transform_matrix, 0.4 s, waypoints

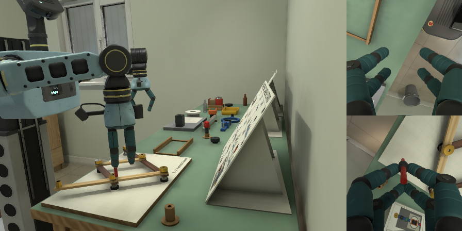R 503 -332 120, -1 0 -100, -47 89 1, 8, tips 19 -13 130, 19 11 130, -19 5 131, -19 -5 131. L 376 177 149, 0 -1 -100, -97 -25 0, 44, tips 18 30 131, 19 -30 131, -19 -30 131, -19 30 131. Base. Camera 743 -838 326, -22 96 -20, 98 21 -5
right matrix: -0.885 -0.465 -0.010 0.503 -0.465 0.885 0.001 -0.332 0.008 0.005 -1.000 0.120; gripper: 0.008; thumb: 0.019 -0.013 0.130; index: 0.019 0.011 0.130; middle: -0.019 0.005 0.131; ring: -0.019 -0.005 0.131
left matrix: 0.249 -0.969 0.001 0.376 -0.969 -0.249 -0.007 0.177 0.007 0.001 -1.000 0.149; gripper: 0.044; thumb: 0.018 0.030 0.131; index: 0.019 -0.030 0.131; middle: -0.019 -0.030 0.131; ring: -0.019 0.030 0.131
base: 0.000 0.000 0.000

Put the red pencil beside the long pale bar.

right matrix: -0.995 -0.082 -0.048 0.330 -0.083 0.996 0.023 -0.311 0.046 0.027 -0.999 0.115; gripper: 0.000; thumb: 0.019 0.000 0.123; index: 0.019 -0.012 0.117; middle: -0.019 -0.019 0.116; ring: -0.019 0.020 0.116
left matrix: 0.249 -0.969 0.001 0.376 -0.969 -0.249 -0.006 0.177 0.006 0.000 -1.000 0.149; gripper: 0.045
